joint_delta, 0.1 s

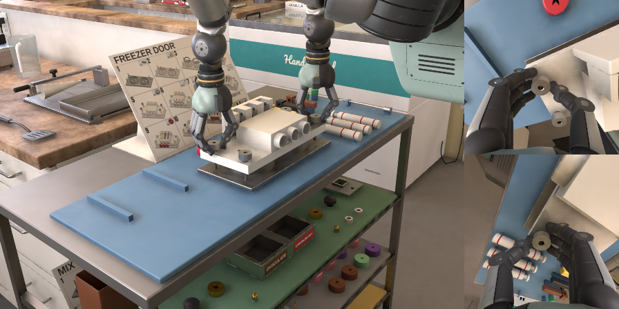R joints 98 34 -112 117 -72 -3 135, 446 -151 93, 1 0 -100, 82 58 0, 21, tips 0 -20 145, 23 15 147, 0 18 147, -23 15 147. L joints 107 22 -127 97 -58 11 -135, 539 139 92, 0 0 -100, -47 -88 0, 23, tips 0 20 145, 23 -16 146, 0 -21 147, -23 -17 146. Torso joints 852. Base. Camera -230 931 566, 61 -67 -42, -75 -66 -4

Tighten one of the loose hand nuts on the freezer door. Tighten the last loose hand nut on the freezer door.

R499499500498501500499483t500513495i500493498m500492497r500494498 L499499500498500501499482t500482493i500507497m500512496r500509497
